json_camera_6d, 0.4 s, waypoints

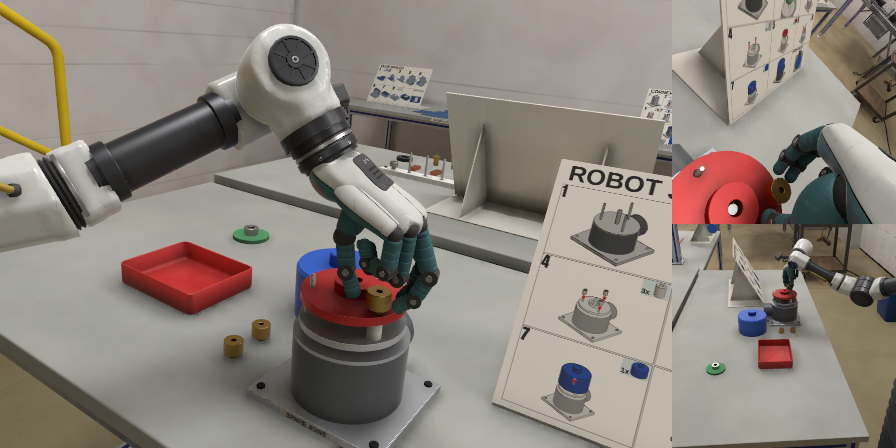R 41 65 530, -8 94 33, 94 18 -28, 34, tips 15 23 124, 24 71 125, 6 71 125, -10 40 66, -21 39 60. Base. Camera 387, 8 -94 -33
{"arm": {"position": [0.041, 0.065, 0.530], "rotation": [0.325, -0.290, 0.900, 0.943, 0.176, -0.283], "gripper": 0.034, "thumb": [0.015, 0.023, 0.124], "index": [0.024, 0.071, 0.125], "middle": [0.006, 0.071, 0.125], "ring": [-0.010, 0.040, 0.066], "little": [-0.021, 0.039, 0.060]}, "base": [0.000, 0.000, 0.000]}

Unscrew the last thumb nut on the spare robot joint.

{"arm": {"position": [0.041, 0.069, 0.531], "rotation": [0.325, -0.291, 0.900, 0.943, 0.176, -0.283], "gripper": 0.032, "thumb": [0.015, 0.025, 0.124], "index": [0.024, 0.069, 0.125], "middle": [0.006, 0.069, 0.125], "ring": [-0.010, 0.040, 0.067], "little": [-0.021, 0.039, 0.060]}, "base": [0.000, 0.000, 0.000]}
